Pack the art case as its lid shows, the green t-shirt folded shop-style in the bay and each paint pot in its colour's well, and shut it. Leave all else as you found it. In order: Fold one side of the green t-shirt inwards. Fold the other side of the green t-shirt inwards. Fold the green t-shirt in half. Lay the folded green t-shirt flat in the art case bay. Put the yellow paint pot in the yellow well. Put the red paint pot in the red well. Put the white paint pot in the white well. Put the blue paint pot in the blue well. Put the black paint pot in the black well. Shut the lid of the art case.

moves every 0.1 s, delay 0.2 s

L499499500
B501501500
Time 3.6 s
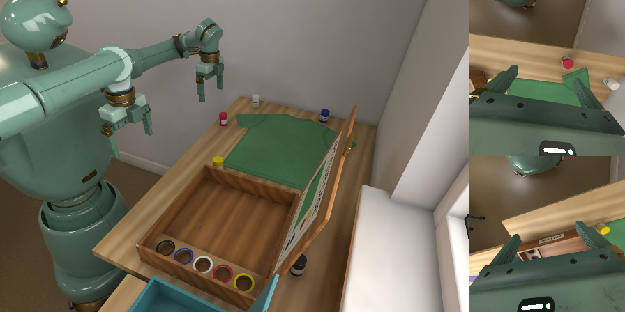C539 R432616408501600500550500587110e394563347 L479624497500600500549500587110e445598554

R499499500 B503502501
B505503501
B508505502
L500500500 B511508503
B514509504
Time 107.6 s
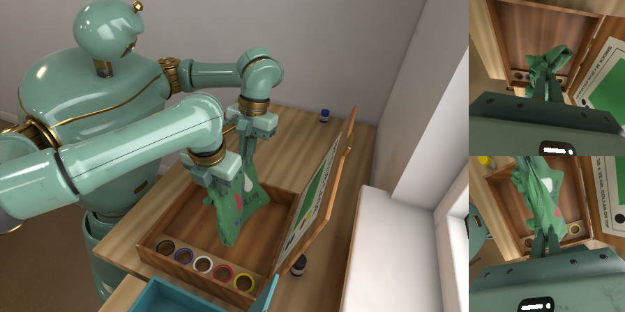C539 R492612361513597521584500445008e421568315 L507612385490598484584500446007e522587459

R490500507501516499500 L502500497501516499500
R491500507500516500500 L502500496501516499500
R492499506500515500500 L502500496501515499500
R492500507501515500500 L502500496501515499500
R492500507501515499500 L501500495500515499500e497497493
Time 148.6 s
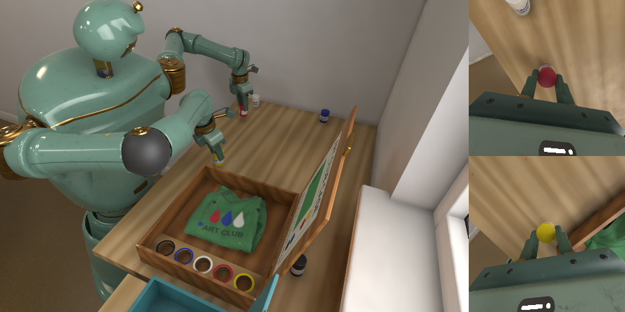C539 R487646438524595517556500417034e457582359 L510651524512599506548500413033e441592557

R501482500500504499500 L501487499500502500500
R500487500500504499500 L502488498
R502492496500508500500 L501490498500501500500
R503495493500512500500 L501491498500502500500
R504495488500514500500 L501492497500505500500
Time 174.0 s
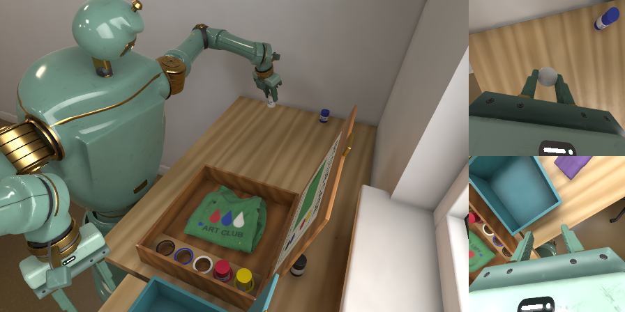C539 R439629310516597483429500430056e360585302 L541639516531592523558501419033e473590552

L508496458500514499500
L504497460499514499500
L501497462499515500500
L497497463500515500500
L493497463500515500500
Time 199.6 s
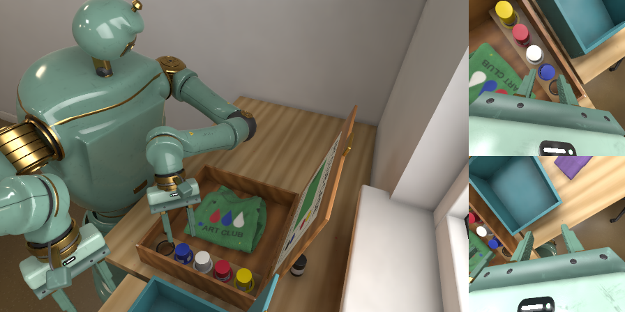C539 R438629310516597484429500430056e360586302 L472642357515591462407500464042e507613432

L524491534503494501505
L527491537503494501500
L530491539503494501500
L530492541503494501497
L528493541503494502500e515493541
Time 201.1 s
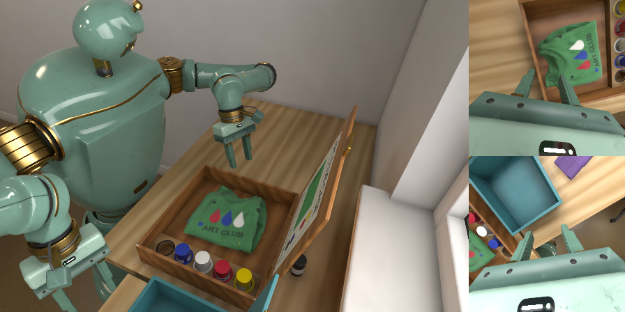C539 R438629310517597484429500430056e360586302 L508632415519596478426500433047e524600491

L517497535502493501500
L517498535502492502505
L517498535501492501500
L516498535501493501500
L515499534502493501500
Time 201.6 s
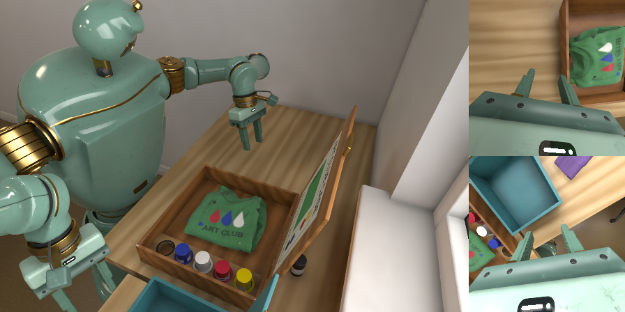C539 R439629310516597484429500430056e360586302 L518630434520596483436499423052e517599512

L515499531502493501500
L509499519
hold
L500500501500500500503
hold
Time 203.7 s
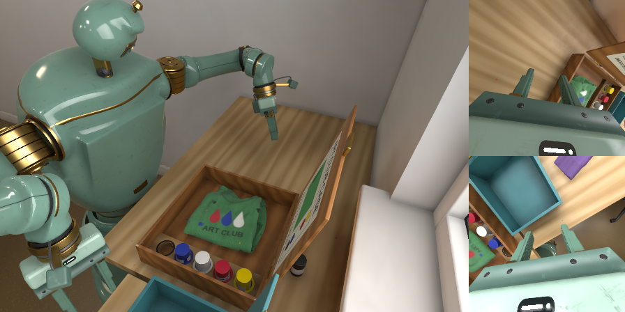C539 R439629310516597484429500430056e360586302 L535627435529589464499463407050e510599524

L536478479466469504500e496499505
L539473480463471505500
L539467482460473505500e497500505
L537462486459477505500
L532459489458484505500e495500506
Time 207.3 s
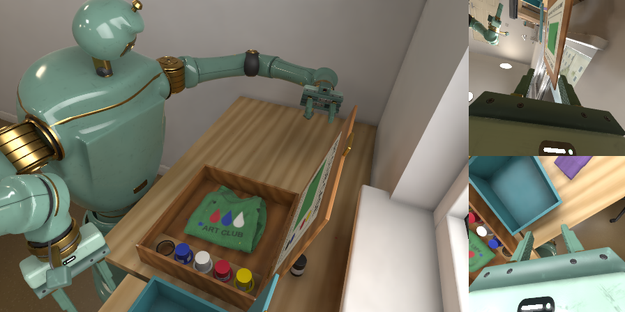C539 R439629310516597483429500430056e360586302 L559596410470501405595511470048e519600508

L510496482501504504503
L508497483501504504500
L505497485501504505494
L501497486502505505500
L499498487502504504500
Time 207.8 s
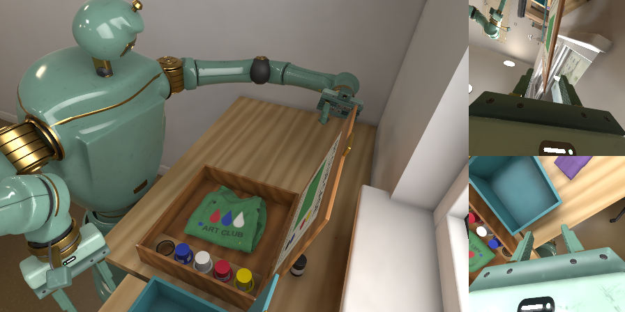C539 R439629310516597483429500430056e360586302 L564594401462500408591520462045e524598491

L496499488501502502500
L494499489500501501496
L494499489
L494500489
L494500489
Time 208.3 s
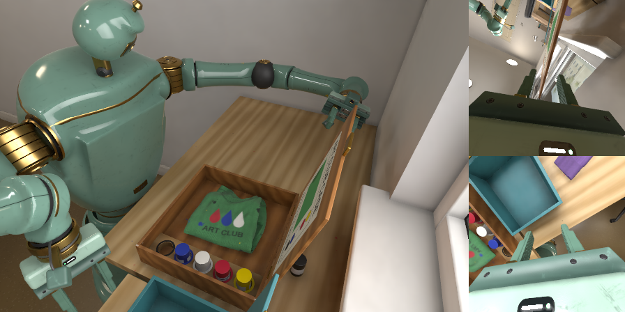C539 R439629310516597483429500430056e360586302 L562594394458500409588524459041e524598483

L495499489500500499497
L494499489500500499507
L494499488
L494499488
L495499489
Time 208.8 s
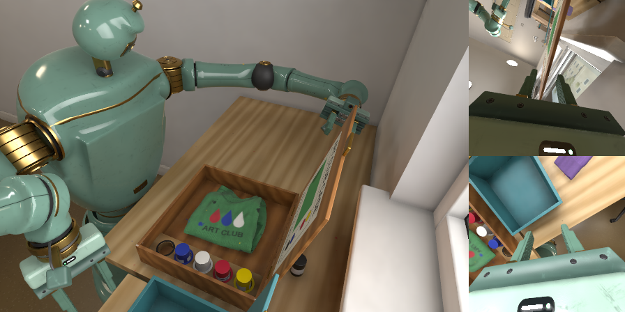C539 R439629310516597484429500430056e360586302 L559594387457500410588524459038e525598481

L497499493
L499499498499500500503
hold
L499500501500500500495
hold
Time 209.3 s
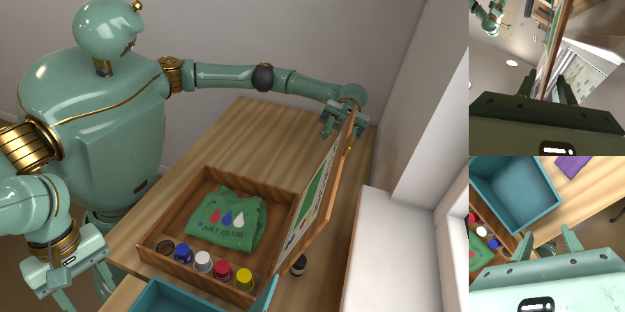C539 R439629310516597484429500430056e360586302 L558594384457499410588523458041e525598479

L499499500500500500477
L500499500
hold
hold
L499499501
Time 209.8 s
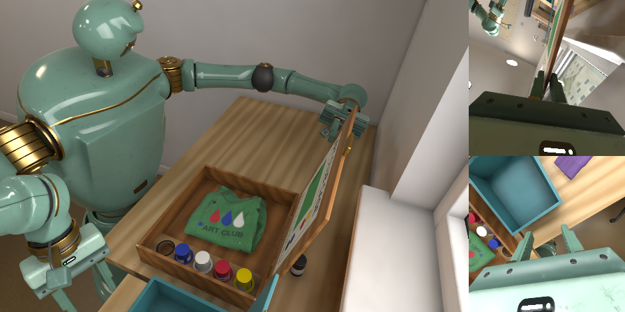C539 R439629310516597484429500430056e360586302 L558594384457499410588524458013e525598479

L496499503500499499500
L492498505499499497500
L490497506499500496500
L490497506498500495500
L489497506497500495500
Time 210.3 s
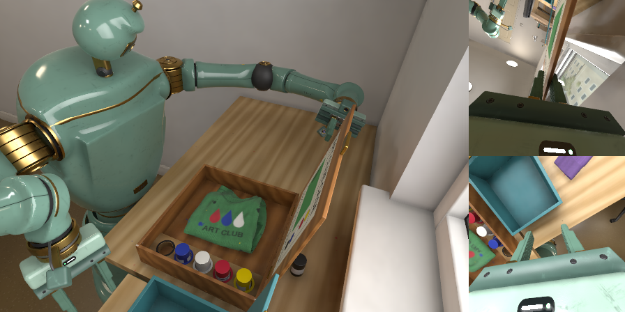C539 R439629310516597484429500430056e360586302 L555593386458500409589519459013e524598484

L488497505497500495500
L487497506497500494500
L486498507497500493500
L486498507497500493500
L485498508497501493500
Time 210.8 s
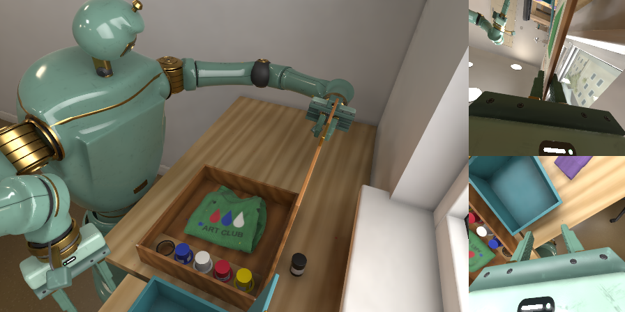C539 R439629310516597484429500430056e360586302 L548592389459500409591506459013e523600492

L484499508497501492500
L483499508496500492500
L483500508496500492500
L483501509496500492500
L482502509496500491500
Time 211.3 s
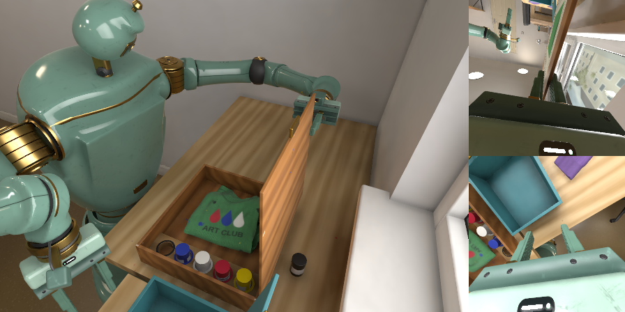C539 R439629310516597484429500430056e360586302 L539592393459500409591490459013e521601501

L481502509496501491500
L481503509496501491500
L481504509496500490500
L481505509495500490500
L481506509495500490500
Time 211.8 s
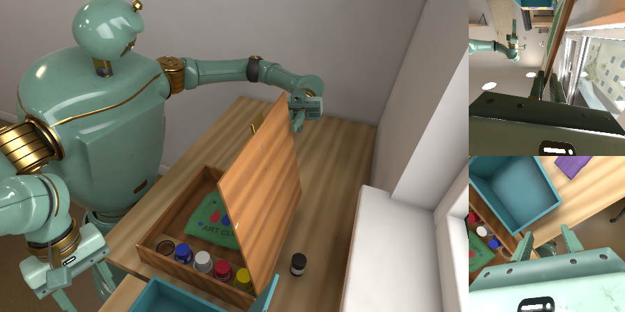C539 R439629310516597484429500430056e360586302 L529594397459500409587470460013e518603510

L481507509495500490500
L481509509496501490500
L482509509496501490500
L482510509495500490500
L482510509495500490500
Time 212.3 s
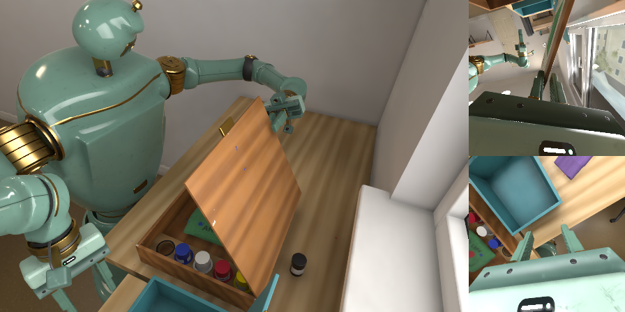C539 R439629310516597484429500430056e360586302 L519599402458500409579451464013e514606518

L483511508495500490500
L483512507495500490500
L483513507495500490500
L484513507495501490500
L485514507496500490500
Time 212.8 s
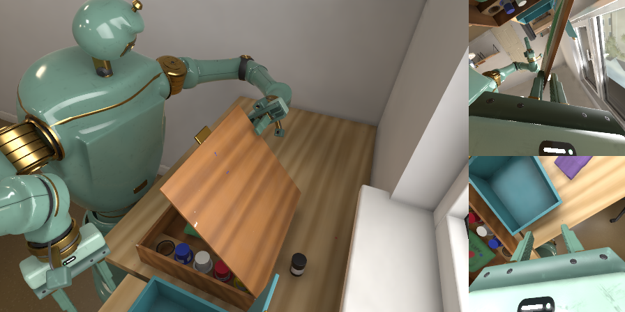C539 R439629310516597484429500430056e360586302 L510605406459500409569435469013e509608524

L486514506496500490500
L487515505495500491500
L488515505495500491500
L488515506496500491500
L488515505496500491500
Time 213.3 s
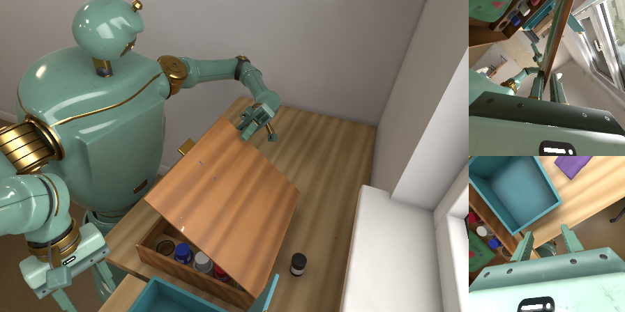C539 R439629310516597484429500430056e360586302 L503614409459500409556421475014e505611528

L489515505496501492500
L491514505496501492500
L492514504496500492500
L492514504497500492500
L493513504497500493500
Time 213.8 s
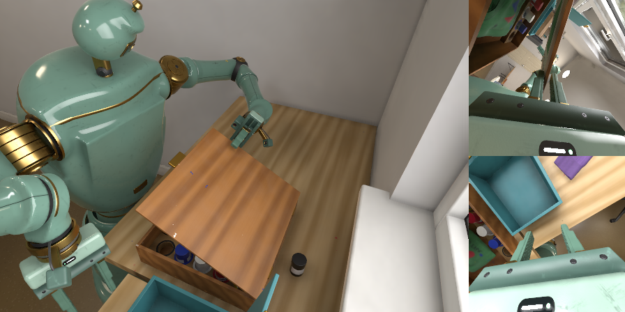C539 R439629310516597484429500430056e360586302 L497623412458500409542411481014e503613531

L494513503497500493500e498501502
L495513503497500494500
L495512503497500494500
L496511502497500494500
L496510502497500495500
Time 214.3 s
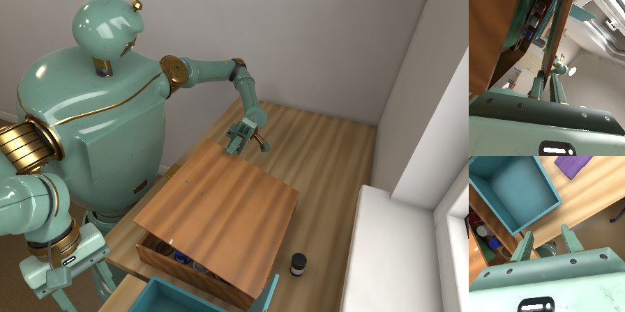C539 R439629310516597484429500430056e360586302 L494631413458500409529405487014e501614532

L497509502498500496500
L498508502498500496500
L498508502498500496500
hold
L499501501
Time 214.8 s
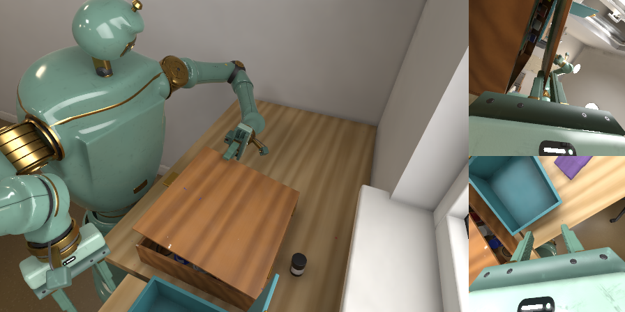C539 R439629310516597484429500430056e360586302 L493636414458500409521403491014e500617532

hold
hold
R510497508500498500500
R520494515500496499500
R524494517499495499500
R524494516499495499500
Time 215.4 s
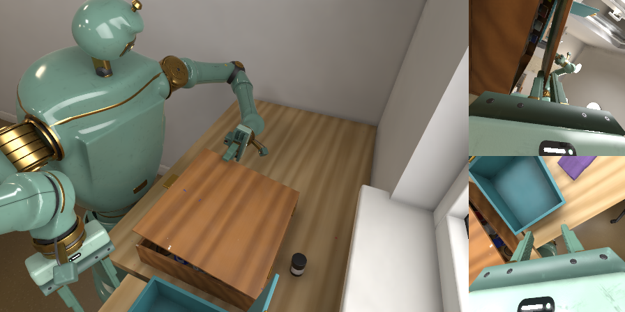C539 R444627314518597484432500427056e364583301 L493636414458500409521403491014e500617532

R525495516500496500500
R527496516500496499504
R527497516500495499500
R527497515500495499497
R528498514500495499500
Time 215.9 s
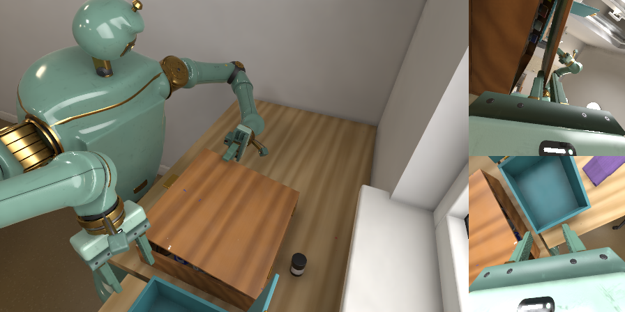C539 R457625322519597484437500422060e381576301 L493636414458500409521403491014e500617532

R528498514499495499500e529490505
R529499514499495499500
R530499514500496499500
R531500514500496499500
R531499514499495498505 L500499500
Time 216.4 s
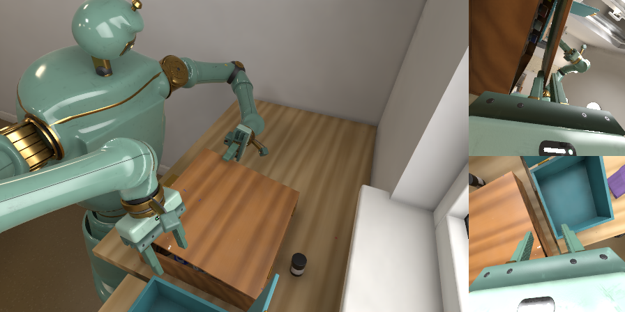C539 R475625331521597486445500417057e398572304 L493636414458500409521403491014e500617532

R532499514499496498500
R533501513500497499497
R537503512500497499500
R539504512500497499500
R540507512500497498500
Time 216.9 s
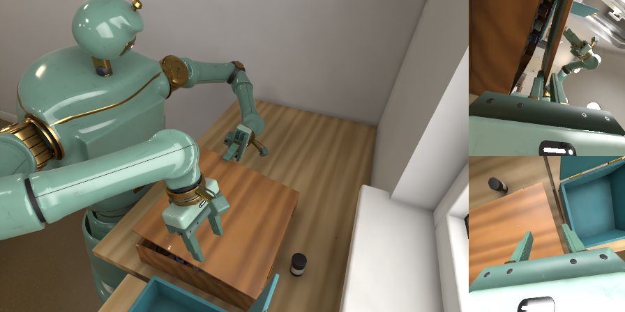C539 R492626337523596486450500413059e415572310 L493636414458500409521403491014e500617532

R541509511499497498500
R541510509
R539510509499498498504
R536510508500497498500
R534510506500497498497
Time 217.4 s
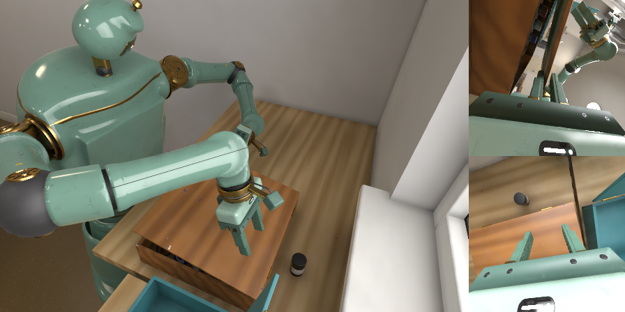C539 R514631343525596487454500411063e434576321 L493636414458500409521403491014e500617532

R528510505499497499500
R524509504499497499500
R520509502
R516509501
R514509501500499499500
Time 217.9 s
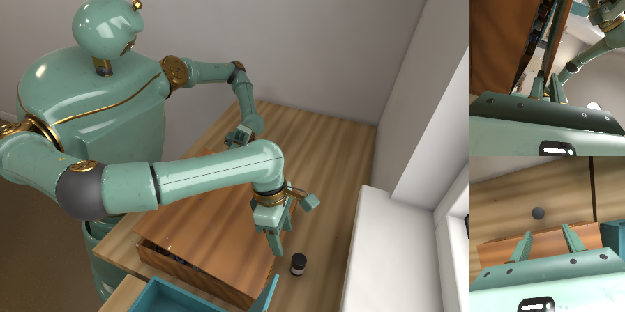C539 R530637346526596488459500409060e445582332 L493636414458500409521403491014e500617532

R514510501
R512511501
R510511501
R508511501499499499500
R506510500
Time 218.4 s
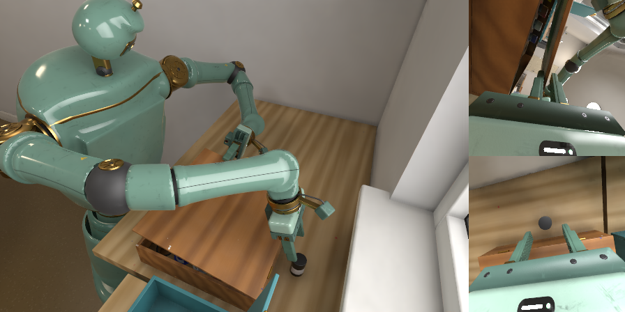C539 R537643347527596488460500408060e450587339 L493636414458500409521403491014e500617532

R503506499
hold
hold
R499499501
R499500501500500500503
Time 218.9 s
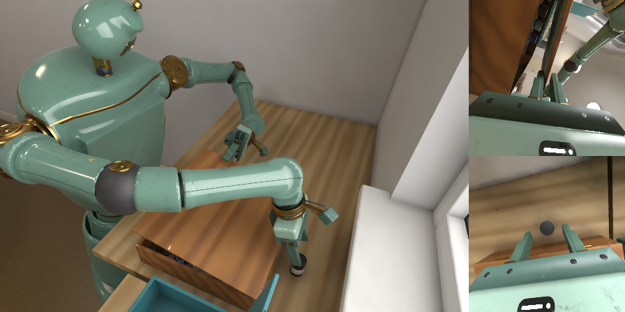C539 R539646346528595488460500408060e452589341 L493636414458500409521403491014e500617532

R500504500
R500508499500500500494
R500510499
R500511500500500500494
R501511500
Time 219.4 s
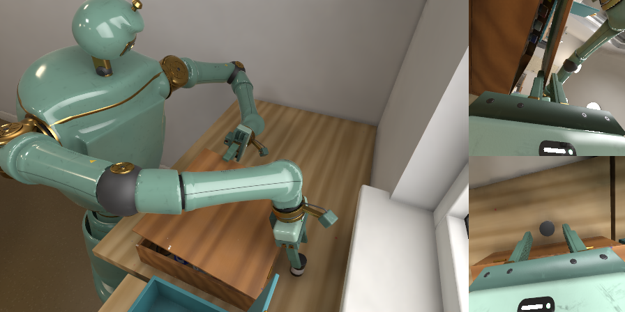C539 R539650346528595488460500408055e452591341 L493636414458500409521403491014e500617532

R501511500
R500511500
R500511500500500500497
R500511499500500499507
R500511499
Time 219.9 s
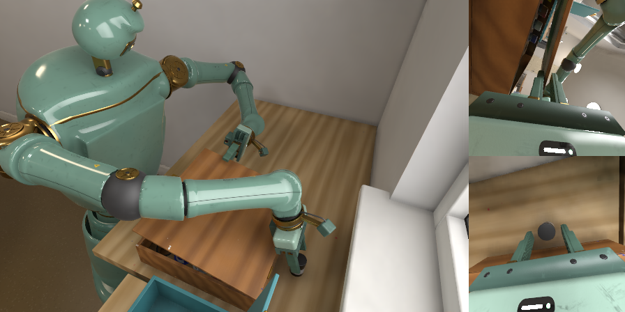C539 R539655346527595488460500408052e453595342 L493636414458500409521403491014e500617532

R500506500
R500501501
hold
R499499500500500500460
R499499500500500500460
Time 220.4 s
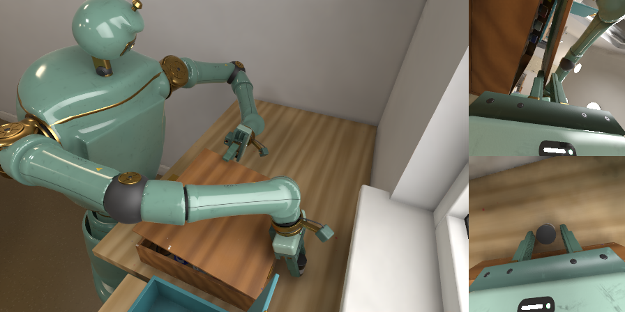C539 R540659346528595488460500408051e453597342 L493636414458500409521403491014e500617532

R500499500500500500463
hold
hold
R499499500
hold
hold
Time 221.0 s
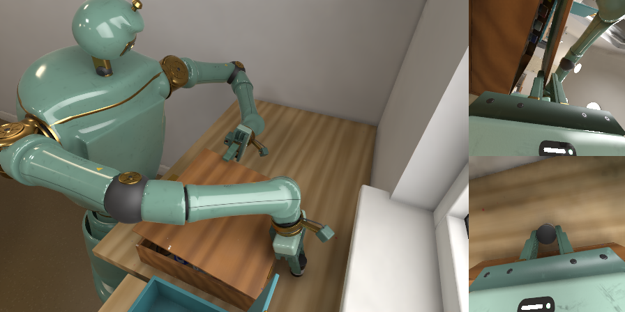C539 R540659346528595488460500408034e453597342 L493636414458500409521403491014e500617532

hold
R499487500
R499475500
R499470500
R500473501500501500500
